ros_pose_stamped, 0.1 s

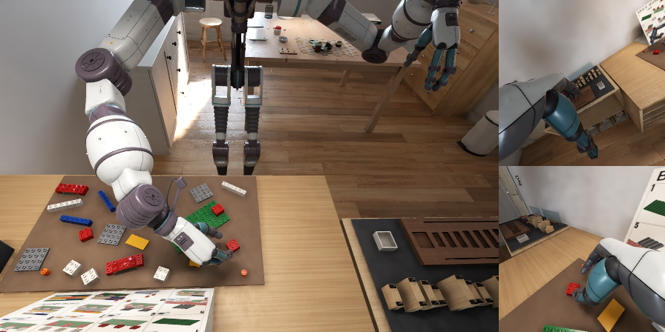R 845 -69 80, -31 52 -80, 88 48 -3, 24, tips 22 27 153, 22 88 155, 9 55 93. L 455 544 411, 0 0 -100, -100 0 0, 119, tips 21 13 152, 30 -130 154, 6 -130 154. Base. Camera 1140 -51 748, -66 9 -74, 6 100 6
right_pose: {position: {x: 0.8454, y: -0.0693, z: 0.0802}, orientation: {x: -0.488, y: -0.813, z: -0.150, w: 0.281}}
right_gripper: {position: 0.0240}
right_thumb: {thumb_x: 0.0217, thumb_y: 0.0272, thumb_z: 0.1534}
right_index: {index_x: 0.0224, index_y: 0.0884, index_z: 0.1549}
right_middle: {middle_x: 0.0088, middle_y: 0.0547, middle_z: 0.0930}
left_pose: {position: {x: 0.4546, y: 0.5441, z: 0.4110}, orientation: {x: 0.707, y: -0.707, z: 0.001, w: 0.000}}
left_gripper: {position: 0.1190}
left_thumb: {thumb_x: 0.0214, thumb_y: 0.0135, thumb_z: 0.1519}
left_index: {index_x: 0.0299, index_y: -0.1296, index_z: 0.1536}
left_middle: {middle_x: 0.0057, middle_y: -0.1301, middle_z: 0.1545}
base: {forward: 0.0000, left: 0.0000, turn_left: 0.000}

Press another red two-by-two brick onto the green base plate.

right_pose: {position: {x: 0.8436, y: -0.0653, z: 0.0785}, orientation: {x: -0.492, y: -0.826, z: -0.127, w: 0.243}}
right_thumb: {thumb_x: 0.0214, thumb_y: 0.0268, thumb_z: 0.1534}
right_index: {index_x: 0.0223, index_y: 0.0883, index_z: 0.1550}
right_middle: {middle_x: 0.0088, middle_y: 0.0546, middle_z: 0.0930}
left_pose: {position: {x: 0.4547, y: 0.5442, z: 0.4109}, orientation: {x: 0.707, y: -0.707, z: 0.001, w: 0.000}}
base: {forward: 0.0001, left: 0.0000, turn_left: 0.000}
